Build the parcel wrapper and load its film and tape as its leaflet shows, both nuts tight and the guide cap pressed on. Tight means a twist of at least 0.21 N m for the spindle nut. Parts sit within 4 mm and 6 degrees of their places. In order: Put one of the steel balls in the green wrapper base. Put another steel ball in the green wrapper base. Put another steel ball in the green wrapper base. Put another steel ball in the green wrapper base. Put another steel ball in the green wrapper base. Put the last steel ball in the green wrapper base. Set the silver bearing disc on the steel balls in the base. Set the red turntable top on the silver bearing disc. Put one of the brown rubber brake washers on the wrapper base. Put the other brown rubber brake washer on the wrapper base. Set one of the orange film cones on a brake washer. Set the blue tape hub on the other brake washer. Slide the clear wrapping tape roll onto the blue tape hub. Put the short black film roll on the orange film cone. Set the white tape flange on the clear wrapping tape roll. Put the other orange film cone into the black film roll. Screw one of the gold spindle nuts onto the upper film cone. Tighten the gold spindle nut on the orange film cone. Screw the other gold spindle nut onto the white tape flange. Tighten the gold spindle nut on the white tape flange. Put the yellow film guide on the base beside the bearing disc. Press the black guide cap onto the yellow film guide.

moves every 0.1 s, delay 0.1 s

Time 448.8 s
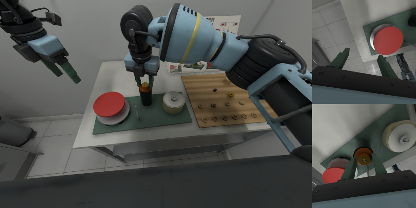C554 R492579329500600500598500479042e564537304 L428560319500600500592500460076e379525263 E495554

hold
R500500500500500500460
R500500500500500500460
R500500500500500500464
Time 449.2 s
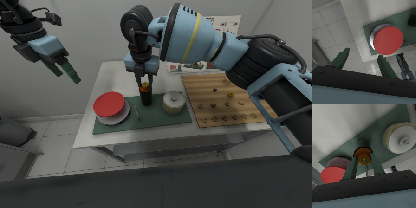C554 R492579329500600500598500479028e564537304 L428560319500600500592500460076e379525263 E495554

hold
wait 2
R500501500500502500500
R500501500500503500500
R500501500500503500500
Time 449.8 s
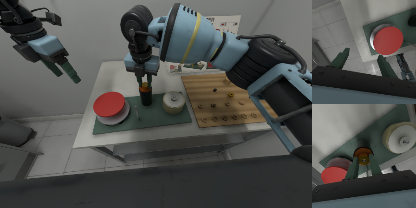C554 R492579329500600500597500477028e564537304 L428560319500600500592500460076e379525263 E495554

R500501500499503500500
R500501500499504500500
R500501500500504500500
R500501500500503500500
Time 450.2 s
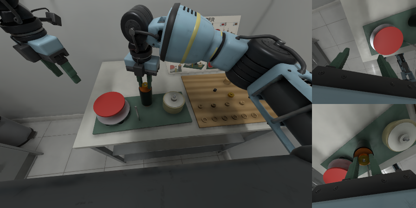C554 R492580329500600500596500471027e564537304 L428560319500600500592500460076e379525263 E495554

R500501501500503500500
R500501501500503500500
R500501501500504500500
hold
